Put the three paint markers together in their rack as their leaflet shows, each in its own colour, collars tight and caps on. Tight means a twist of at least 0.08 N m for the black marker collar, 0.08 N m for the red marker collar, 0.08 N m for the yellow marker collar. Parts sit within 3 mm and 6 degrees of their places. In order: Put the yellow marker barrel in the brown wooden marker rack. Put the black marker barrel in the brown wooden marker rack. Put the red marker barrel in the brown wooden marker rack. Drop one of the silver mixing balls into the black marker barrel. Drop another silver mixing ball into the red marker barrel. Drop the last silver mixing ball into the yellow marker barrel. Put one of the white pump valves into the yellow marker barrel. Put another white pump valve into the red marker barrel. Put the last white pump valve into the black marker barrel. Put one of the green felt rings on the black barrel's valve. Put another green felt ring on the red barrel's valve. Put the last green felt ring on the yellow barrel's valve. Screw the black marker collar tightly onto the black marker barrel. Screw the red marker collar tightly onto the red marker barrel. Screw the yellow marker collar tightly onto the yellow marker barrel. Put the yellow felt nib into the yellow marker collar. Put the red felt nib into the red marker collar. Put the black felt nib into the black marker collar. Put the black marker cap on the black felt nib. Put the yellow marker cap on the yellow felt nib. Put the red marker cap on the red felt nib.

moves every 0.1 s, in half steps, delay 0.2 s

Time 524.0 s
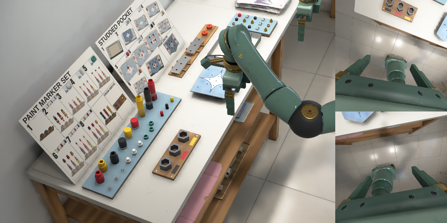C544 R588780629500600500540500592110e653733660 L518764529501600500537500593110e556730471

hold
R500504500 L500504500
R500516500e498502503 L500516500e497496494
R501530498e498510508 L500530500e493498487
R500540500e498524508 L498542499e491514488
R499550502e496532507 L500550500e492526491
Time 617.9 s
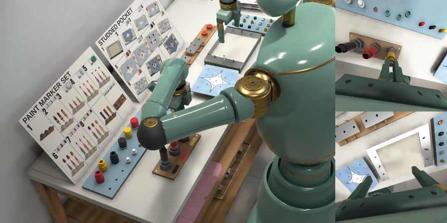C544 R524813678500600500558500582110e592758703 L472817567501600499543500590011e457759497

hold
L500500500
hold
hold
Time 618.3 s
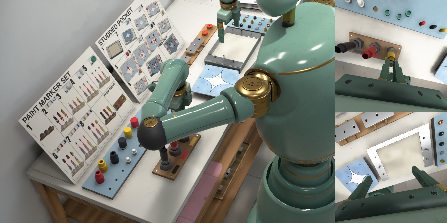C544 R524813678500600500558500582110e592758703 L472818567501600499543500590011e457759497

L501500498500500500514
L501500498500500500511
hold
hold
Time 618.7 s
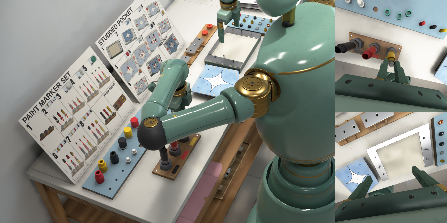C544 R524813678500600500558500582110e592758703 L472818567501600499543500590022e457760497

hold
hold
L500492500
L500484500
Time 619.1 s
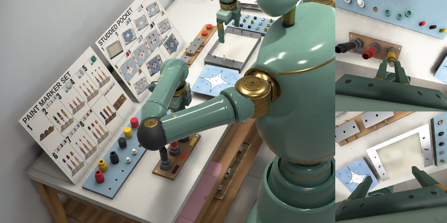C544 R524813678500600500558500582110e592758703 L472818567501600499543500590022e457760497

L497472498
L489466496
L466476490
L442492481
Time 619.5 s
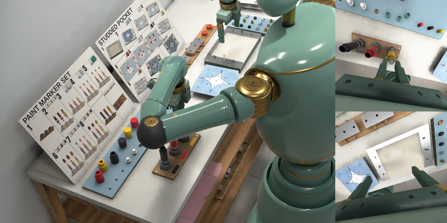C544 R524813678500600500558500582110e592758703 L470812567501600500543500590022e457757496

L427498475
L417500472
L414500470
L415502468
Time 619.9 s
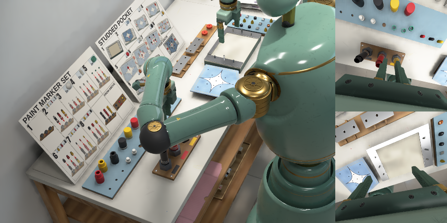C544 R524813678500600500558500582110e592758703 L455811562501600499543500590022e460758490

L415506468
L417512472
L429534476
L444558482e497514505
